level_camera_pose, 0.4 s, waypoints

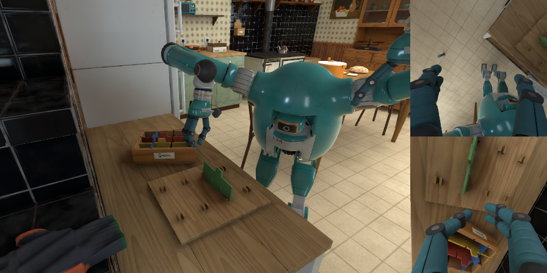R -32 361 694, -14 98 -16, -64 -22 -74, 21, tips 0 -20 145, 12 19 146, -12 19 147. L 429 162 495, 0 100 0, -91 0 42, 126, tips 0 75 145, 12 -74 147, -12 -74 147. Camera 512, 0 44 90, 100 0 0
R492590423486598484436478426021t500500500i500500500m500500500 L607541374500600500409500542126t500500500i500500500m500500500

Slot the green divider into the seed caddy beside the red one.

R509593409479597486419474447022i500499500
